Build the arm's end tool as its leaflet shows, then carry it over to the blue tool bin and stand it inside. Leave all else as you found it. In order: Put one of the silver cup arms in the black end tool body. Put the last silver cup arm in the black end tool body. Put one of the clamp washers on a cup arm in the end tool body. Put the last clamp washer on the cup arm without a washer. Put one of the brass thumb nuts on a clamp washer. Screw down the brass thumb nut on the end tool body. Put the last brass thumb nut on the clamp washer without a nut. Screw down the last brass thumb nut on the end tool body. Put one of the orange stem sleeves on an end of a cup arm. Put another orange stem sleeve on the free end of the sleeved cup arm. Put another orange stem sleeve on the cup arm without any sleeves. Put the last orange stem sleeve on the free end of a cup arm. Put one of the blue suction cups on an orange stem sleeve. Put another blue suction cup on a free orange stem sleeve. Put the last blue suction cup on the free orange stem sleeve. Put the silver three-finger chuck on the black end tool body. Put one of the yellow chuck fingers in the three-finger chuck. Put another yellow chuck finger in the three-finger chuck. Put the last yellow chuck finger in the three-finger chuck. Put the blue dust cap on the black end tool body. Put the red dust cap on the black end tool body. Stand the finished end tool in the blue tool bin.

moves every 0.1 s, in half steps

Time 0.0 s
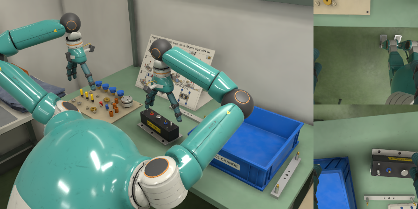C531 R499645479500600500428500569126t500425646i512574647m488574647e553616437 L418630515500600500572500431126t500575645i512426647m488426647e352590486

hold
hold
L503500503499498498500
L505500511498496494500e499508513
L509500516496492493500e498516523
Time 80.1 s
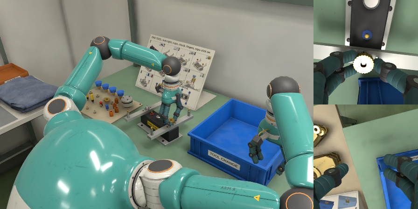C531 R572647408501600500439500579051t500466645i512534647m488534647e560612338 L507669499498600498580503560020t500518645i512480646m488481646e440602532

L506502500500608500500
L506502498500608500500
L506502498499606498500e511514501
L504502499499606498500
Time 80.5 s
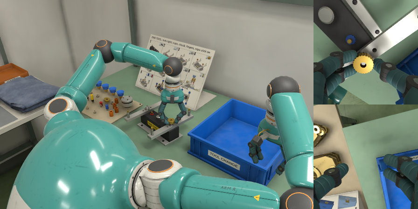C531 R572647408501600500439500579051t500466645i512534647m488534647e560612338 L507669499497600499600503494020t500518645i512480646m488480646e442606533

L504502499499606498500
L503502497500606500500
L503502497500608500500e507514502
L503502497499608498500
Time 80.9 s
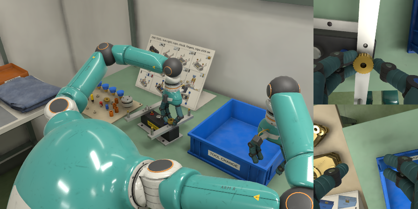C531 R572647408501600500439500579051t500466645i512534647m488534647e560612338 L507669498497600501558503419020t500518645i512480646m488480646e443610534

L501502498499606498500
L499504496500606500500e499512504
L499504496500608500500
L499502496500608500500
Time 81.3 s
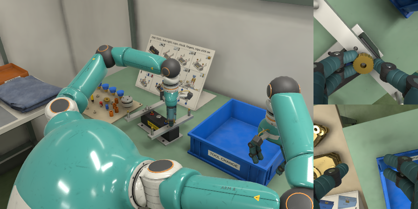C531 R572647408500600500439501579051t500466645i512534647m488534647e560612338 L506670498499600503483503401020t500518645i512480646m488480646e443613535

L499502496500608500500
L499504496500606500500e497512505
L499502498498606501500
L499502498498608501500
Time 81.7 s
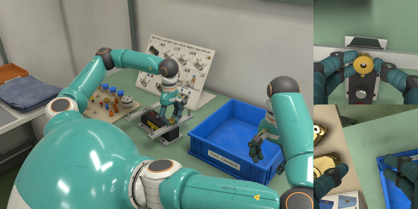C531 R572647408501600500439500579051t500466645i512534647m488534647e560612338 L506670499501600502418503442020t500518645i512481646m488481646e442616536

L499504498500608500500
L500504500500602500500e497512505
L500502500498586501500
L500502500498566501500
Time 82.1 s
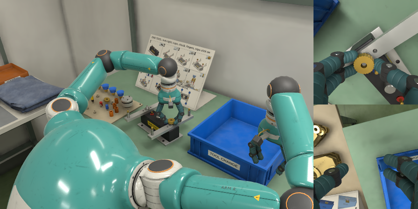C531 R572647408500600500439500579051t500466645i512534647m488534647e560612338 L506670499503600500400503507020t500518645i512481646m488481646e441619537

L499504498500538500500
hold
L499502498
hold
L500500500500500500500
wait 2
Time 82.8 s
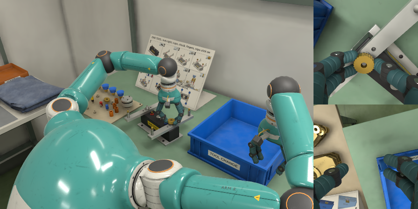C531 R572647408500600500439500579051t500466645i512534647m488534647e560612338 L506670499503600501402503517022t500519645i512480646m488480646e441620538

hold
L500500500
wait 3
Li500512496m500511496
Lt500494498i500506498m500506498
Lt500501500i500499500m500499500
Lt500502500i500498500m500498500
Lt500502500i500497500m500497500
Lt500503500i500497500m500497500
Lt500506500i500495500m500495500
Li500497500m500497500
Li500498500m500498500
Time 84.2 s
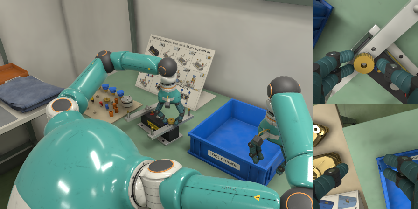C531 R572647408500600500439500579051t500466645i512534647m488534647e560612338 L506670499503600501402503517033t500526645i512475646m488475646e440620538

Lt500502500
hold
L499502498500486500500
L501502496501462502500
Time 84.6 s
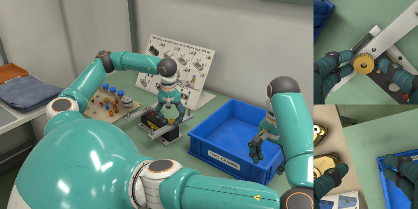C531 R572647408500600500439500579051t500466645i512534647m488534647e560612338 L506670499503600501400503509036t500527645i512474646m488475646e440620538

L501502496501436502500
L501502498500412500500
L502502499499400498500i500499500e500482494
L502498499500398500500
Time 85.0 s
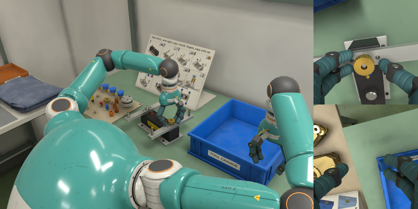C531 R572647408500600500439500579051t500466645i512534647m488534647e560612338 L506670499502600502411503454036t500527645i512474646m488475646e442617537

L502498499500398500500
L502500499500396500500
L502500499500396500500
L500500500500396500500e500480494
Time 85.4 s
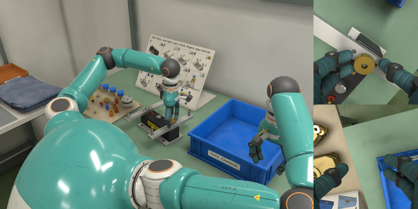C531 R572647408500600500439500579051t500466645i512534647m488534647e560612338 L506670499499600503478502403036t500527645i512474646m488475646e443615536

L500500500500396500500
L502498501499396498500
L502500501500396500500
L502500501500396500500
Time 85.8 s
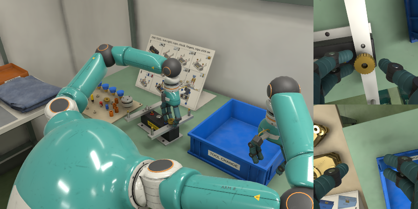C531 R572647408500600500439500579051t500466645i512534647m488534647e560612338 L507670499498600501553502415036t500527645i512474646m488475646e443612535

L502502499500398500500e498482494
L500500500500396500500
L500500500500396500500
L501502502500398500500
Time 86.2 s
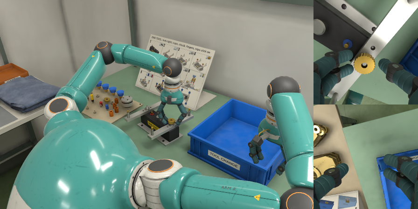C531 R572647408500600500439500579051t500466645i512534647m488534647e560612338 L507670499498600499597502477036t500527645i512474646m488475646e442608534

L501500502500398500500e493482496
L499500502500396500500
L498498501500396500500
L498498501500396500500
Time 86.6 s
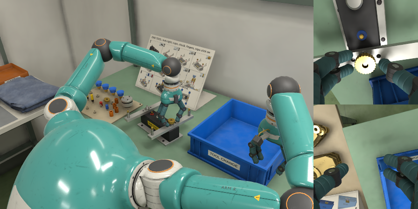C531 R572647408500600500439500579051t500466645i512534647m488534647e560612338 L507670499499600498585502552036t500527645i512474646m488475646e441605533

L499500502500396500500e492480494
L498500501500398500500
L498500499500398500500
L498502501500396500500e494478491
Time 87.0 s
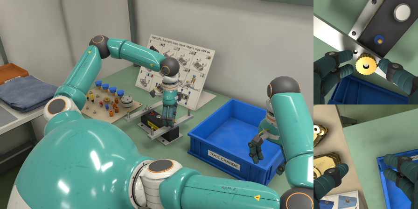C531 R572647408500600500439500579051t500466645i512534647m488534647e560612338 L506670499500600498533502594036t500527645i512474646m488475646e439601532

L498500501500396500500
L498498501500398500500
L500500500498410501500
L500500500498428501500
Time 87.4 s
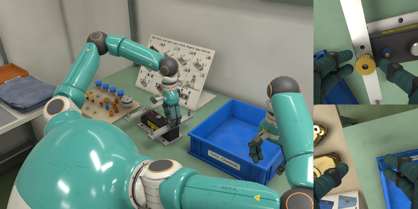C531 R572647408500600500439500579051t500466645i512534647m488534647e560612338 L506670499502600498461502592036t500527645i512474646m488475646e438597530

L500500500500454500500e500486492
hold
hold
L500500500500500500500
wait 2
L502500499
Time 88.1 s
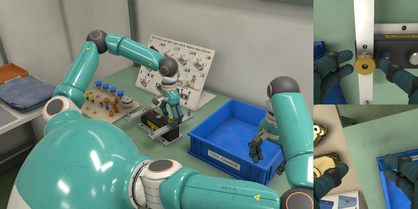C531 R572647408500600500439500579051t500466645i512534647m488534647e560612338 L506670499502600499443502582036t500527645i512474646m488475646e438595529

L504500501
L503500503
hold
L500500500
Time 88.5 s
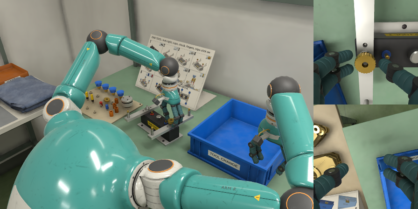C531 R572647408500600500439500579051t500466645i512534647m488534647e560612338 L507670499502600499443502582036t500527645i512474646m488475646e438595529

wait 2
Lt500496500i500504500m500504500
hold
Lt500496500i500504500
Lt500496500i500504500m500504500
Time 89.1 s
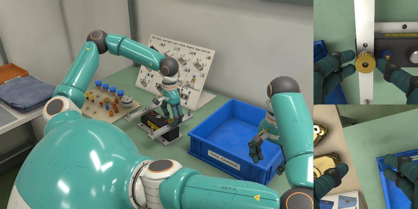C531 R572647408500600500439500579051t500466645i512534647m488534647e560612338 L507670499502600499443502582028t500523645i512478646m488478646e438595529

Lt500496500i500504500
Lt500501500i500504500m500504500
Li500504500m500504500
Li500499500
L500500500500514500500m500504500
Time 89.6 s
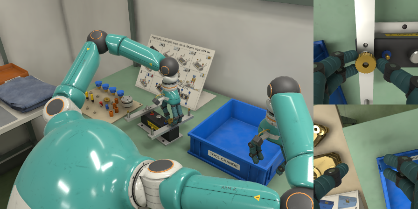C531 R572647408500600500439500579051t500466645i512534647m488534647e560612338 L507670499502600499443502582025t500524645i512481647m488482646e438595529

L501502502500538500500i500501500m500499500
L501502502500566500500t500494499i500506499m500503499
L501500502500588500500t500491497i500508498m500505498
L501500502500598500500t500490497i500509497m500507498e504516507
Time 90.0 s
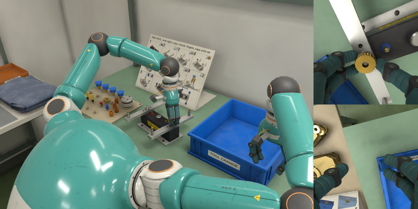C531 R572647408500600500439500579051t500466645i512534647m488534647e560612338 L507670499501600498485503599022t500521645i512481647m488483646e439598530

L501500502500602500500i500509497m500508498
L502500501500604500500t500491497i500510497m500509497
L502500501500604500500t500490496i500511496m500510496
L502500501502604499500t500488496i500513496m500511496
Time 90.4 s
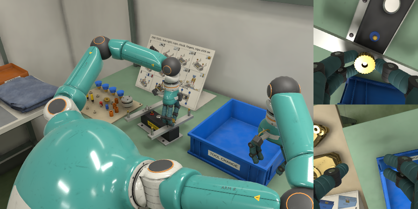C531 R572647408501600500439500579051t500466645i512534647m488534647e560612338 L507670499499600497558503581021t500520644i512481647m488484646e440603532

L502500501502604499500e507516504
L502500501500604500500
L502500501500604500500m500512496
L502500501499604498500e505512503
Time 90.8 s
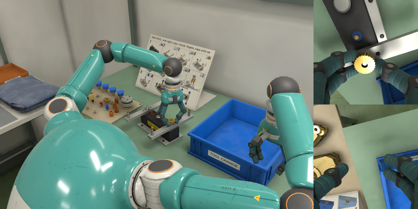C531 R572647408501600500439500579051t500466645i512534647m488534647e560612338 L507670499497600498599503516020t500520644i512481647m488484646e442607533

L502500501499604498500
L502500501501602498500
L501500502502602499500
L502500501500604500500e503512503
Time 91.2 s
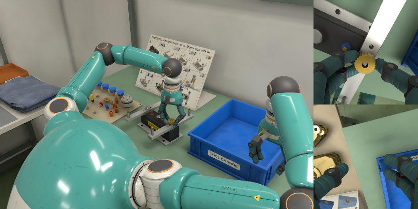C531 R572647408501600500439500579051t500466645i512534647m488534647e560612338 L506670499497600501582503443020t500520645i512482646m488484646e443610534

L502500499500604500500
L502500499499604498500
L502500499499604498500e501514504
L502500499500604500500
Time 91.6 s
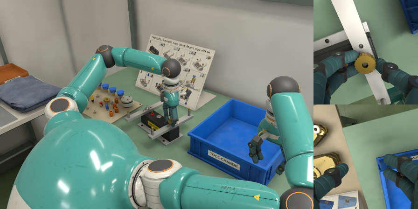C531 R572647408501600500439500579051t500466645i512534647m488534647e560612338 L506670499498600502527503404020t500520645i512482647m488484646e442613535

L503500497500604500500
L501500498500604500500e497512505
L501500498499604498500
L501500498498604501500
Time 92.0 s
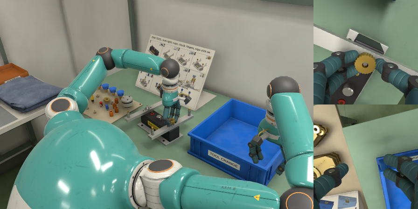C531 R572647408500600500439501579051t500466645i512534647m488534647e560612338 L506670499501600503444503417020t500520645i512482647m488484646e442616536

L501500498498606501500e495512505
L501500498500604500500
L501502498500602500500
L501502498500592500500
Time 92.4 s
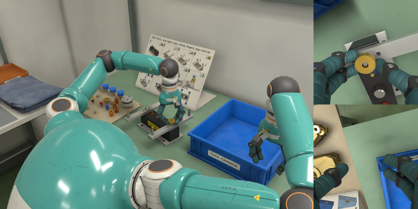C531 R572647408500600500439500579051t500466645i512534647m488534647e560612338 L506670500502600502404502471020t500520645i512482647m488484646e441619537

L501500498500574500500
L501500498500546500500
L499500498498520501500
Le499492498
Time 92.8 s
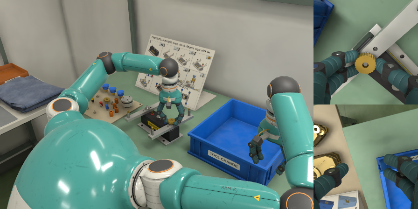C531 R572647408500600500439500579051t500466645i512534647m488534647e560612338 L507670500503600500402502517020t500520645i512482646m488484646e441621538

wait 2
Li500511496m500510496
Lt500494498i500505498m500505498
Lt500501500i500499500m500500501
Lt500502500i500499500m500499500
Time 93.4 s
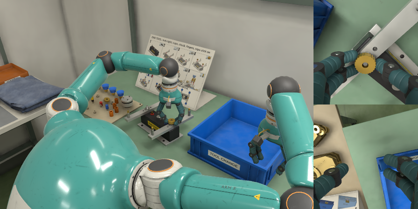C531 R572647408500600500439500579051t500466645i512534647m488534647e560612338 L506670500502600500402502518023t500522645i512481647m488483647e441620537

Lt500503500i500498500m500497500
Lt500504500i500497500m500497499
Li500496500m500497500
Lt500501500m500497500
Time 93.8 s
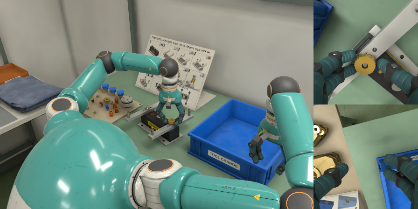C531 R572647408500600500439500579051t500466645i512534647m488534647e560612338 L506670499502600500402502518030t500526645i512477647m488480646e441620537

Li500497500m500496500
L500500500500484500500m500496500
L499500498500460500500t500501500
L499500498500436500500
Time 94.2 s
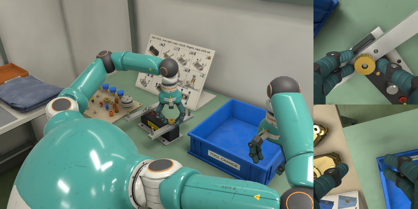C531 R572647408500600500439500579051t500466645i512534647m488534647e560612338 L506670499502600501400502497033t500526645i512475647m488476646e441620537

L499500498500412500500
L501500498500400500500
L501500498500396500500e503482495
Re501504502 L500500500500396500500
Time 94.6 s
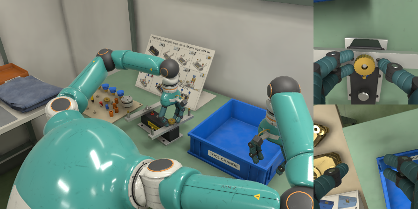C531 R572647408501600500439500579051t500466645i512534647m488534647e560611338 L506670499501600502428502430034t500526645i512475647m488475646e442617536

L500500500500396500500e502480493
L500502500500396500500
L502494499502396499500
L502500499500396500500
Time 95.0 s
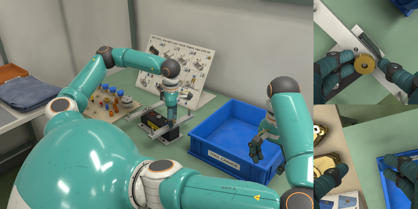C531 R572647408500600500439500579051t500466645i512534647m488534647e560612338 L507670499499600503499503400034t500526645i512475647m488475646e442614535

L502500501500396500500
L502502501500396500500e500482494
L502500499500396500500
L502498499500396500500
